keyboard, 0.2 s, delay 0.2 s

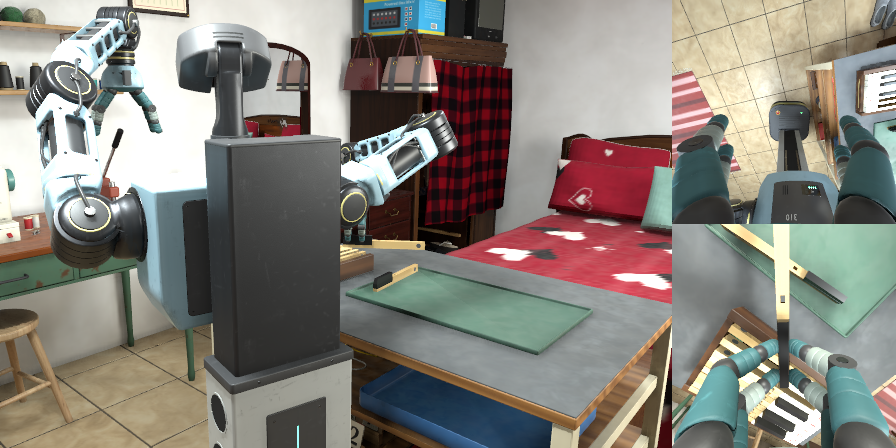R 54 395 1548, 1 100 0, -9 0 -100, 5, tips 19 -11 130, 19 11 131, -19 11 130, -19 -11 131. L -463 91 1314, 0 100 0, 83 0 56, 112, tips 19 66 131, 19 -66 131, -19 -66 131, -19 66 131. Base. Camera 520, 0 23 97, 100 0 0

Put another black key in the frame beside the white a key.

R> a18 r1 s3 q8 x5
